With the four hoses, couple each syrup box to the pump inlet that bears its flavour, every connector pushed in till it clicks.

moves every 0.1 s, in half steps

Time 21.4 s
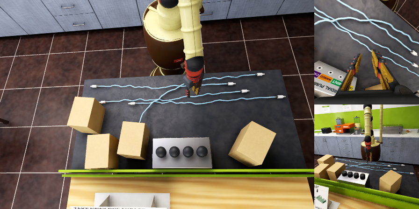C568 R528749365502600494582501557036e513597432

R634500551502464496500
R630500549501464497500
R631496551501464497500
R633498554501464497500
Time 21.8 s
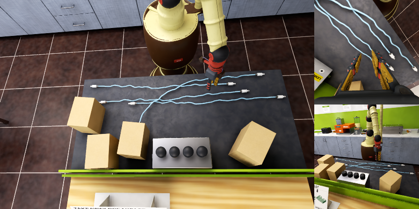C568 R556749375503600496566501576036e525598436

R633502554502464496500
R633508554502464496500
R635506553502464496500
R635508553501464497500
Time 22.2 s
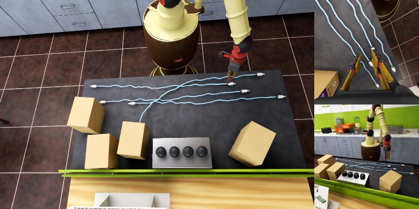C568 R583751386504600497544501590036e538600439

R633512554501464497500
R630516556501464497500
R627516555502464496500
R619522551502466496500
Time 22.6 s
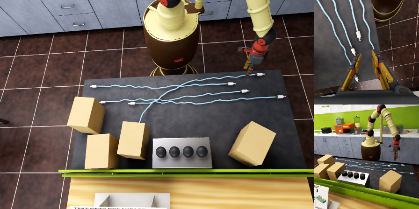C568 R610754397504600499520501598036e553606442

R608530541501470497500
R586536532501478497500
R559530521501484497500
R532520512
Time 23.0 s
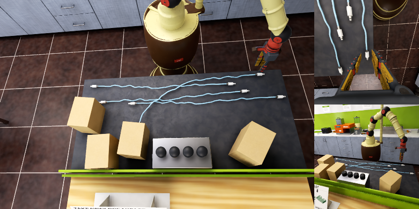C568 R629761404504600500504500600036e565614442

R512506507499496496500
hold
hold
hold
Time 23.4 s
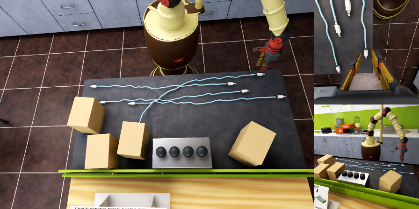C568 R630762404506600500502500600036e566615442

hold
hold
R497496499500500500500
hold
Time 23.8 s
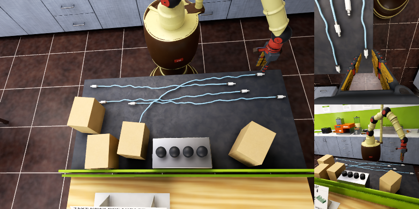C568 R631762404506600500502500600036e566615442

hold
hold
R497518502
R498542501
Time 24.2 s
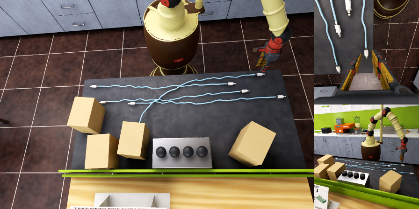C568 R631763404506600500502500600036e566616442

R503566501
R506570498
R502564499
R498546501
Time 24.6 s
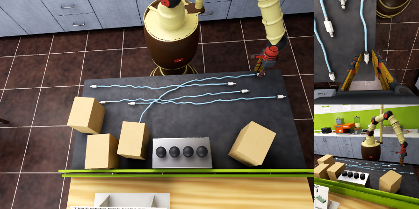C568 R632778403505600500502500600036e573625438

R497522502
hold
hold
R497500502500500500464
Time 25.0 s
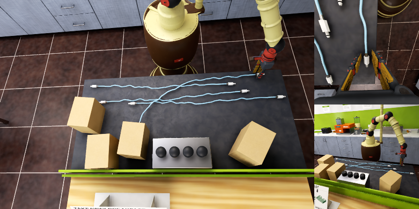C568 R632781403506600500502500600036e574627437

hold
hold
hold
hold
R497498499
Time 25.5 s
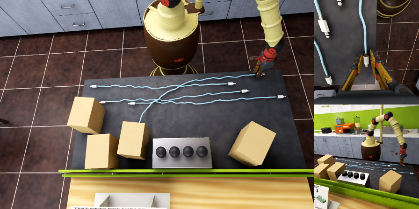C568 R632781404506600500502500600022e574628437

hold
hold
R496494501
R492478498
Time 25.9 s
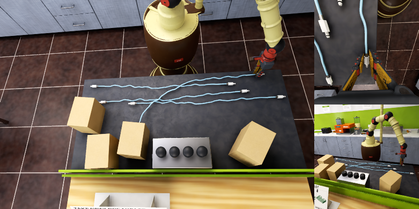C568 R631781403506600500502500600017e574627437

R486456493500504500500
R477432486500508500500
R469424482500510500500
R472432480500510500500
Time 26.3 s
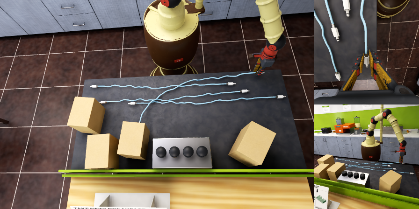C568 R627770401507600499506500600017e567619439

R476452485501508502500
R487476492
hold
hold
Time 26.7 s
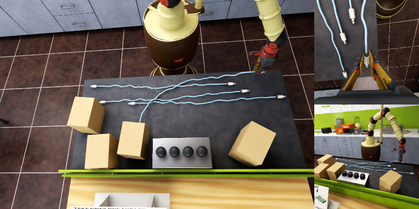C568 R625764398506600500510499599017e564616439

R497496502
hold
hold
R497494502
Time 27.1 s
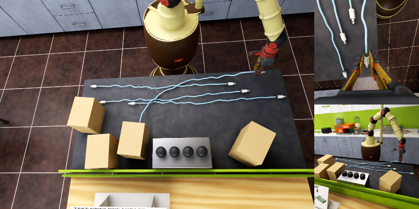C568 R624764398506600500510500600017e563615439

R495494503
hold
hold
hold
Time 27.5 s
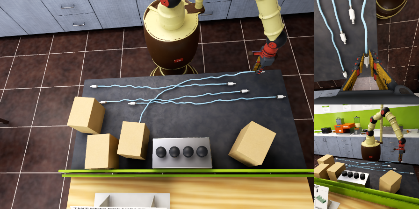C568 R624763399506600500510500600017e563615439

R486480493500506500500
R469458482500514500500
R445432464499522498500
R425418451500530500500
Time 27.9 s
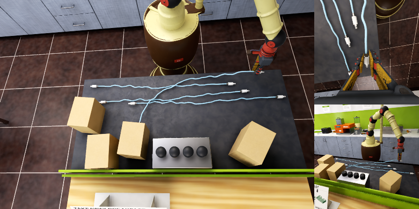C568 R619757395506600499519500598017e557610439

R408410443501538502500
R400408439499542503500
R400412431499542503500
R401418426499544503500
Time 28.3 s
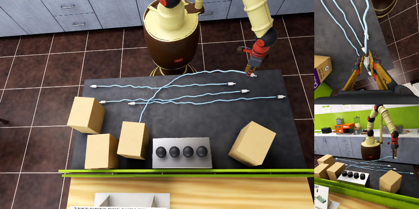C568 R599739382506600497545500589017e541599441

R396438418501548502500
R388458413499552503500
R381490413499552503500
R383518416499552503500
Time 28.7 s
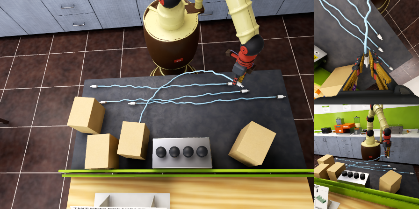C568 R577730365505600496573499568017e530596437

R388546423499550503500
R396564429499548503500
R403578432498544501500
R407588434498542501500
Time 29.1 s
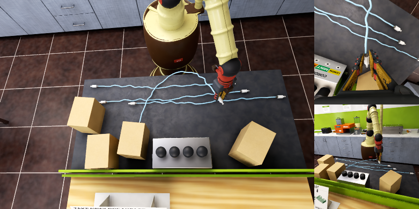C568 R556742349503600496592499540017e524603425

R408596436498540501500
R409598438497540502500
R414592434497538502500
R425580432498536501500
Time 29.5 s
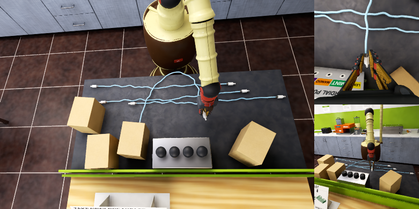C568 R537762336501600495599499513017e519616409

R445554431498528501500
R467530431498518501500
R486510438496510501500
R495506453
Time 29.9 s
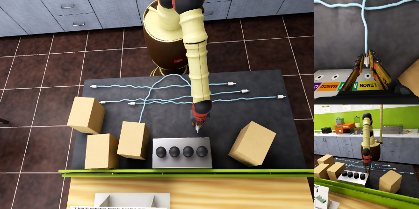C568 R529771322500600495600500498017e516626398

R498500475
R499498491500500500500
hold
hold
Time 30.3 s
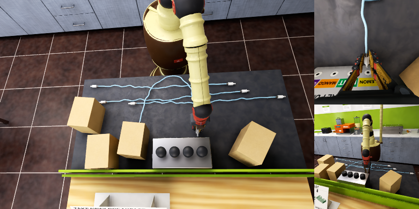C568 R529771318500600494600500497017e516628396

hold
hold
R501498502
hold
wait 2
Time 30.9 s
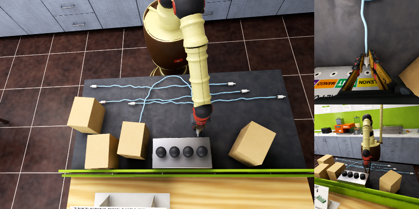C568 R530771318500600494600500497017e517628396

R500494486
R501492468
R499492462
R498496468
